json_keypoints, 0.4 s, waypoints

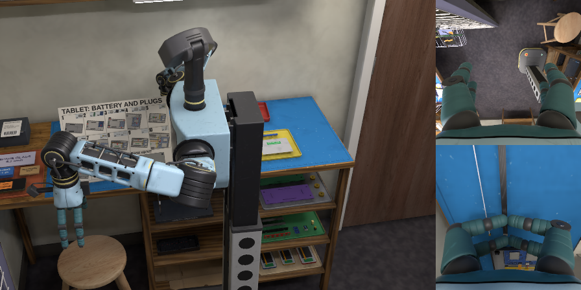R 111 -656 869, 0 0 -100, -5 100 0, 0, tips 19 -8 107, 19 6 106, -19 6 106, -19 -7 106. L 387 409 1288, 0 0 -100, 0 -100 0, 112, tips 19 66 131, 19 -66 131, -19 -66 131, -19 66 131. Base. Camera 178 1414 2227, -11 -80 -59, -99 13 1
{"right": {"points": [111.3, -656.5, 988.6, 111.3, -666.4, 868.6, 110.3, -646.5, 868.7], "thumb": [18.6, -7.9, 106.6], "index": [18.6, 6.3, 105.6], "middle": [-18.6, 6.2, 106.1], "ring": [-18.6, -6.6, 106.2]}, "left": {"points": [387.2, 408.7, 1408.2, 387.1, 342.8, 1288.2, 387.1, 474.5, 1288.2], "thumb": [18.6, 66.1, 131.1], "index": [18.6, -66.1, 131.0], "middle": [-18.6, -66.1, 131.0], "ring": [-18.6, 66.1, 131.0]}, "base": [0.0, 0.0, 0.000]}

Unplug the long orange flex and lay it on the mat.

{"right": {"points": [279.2, -624.4, 988.7, 280.2, -635.5, 868.6, 279.1, -612.3, 868.7], "thumb": [18.6, -9.4, 109.4], "index": [18.6, 9.7, 109.1], "middle": [-18.6, 9.8, 109.4], "ring": [-18.6, -10.1, 109.5]}, "left": {"points": [387.7, 408.7, 1408.0, 387.6, 342.7, 1288.1, 387.6, 474.4, 1288.0]}}
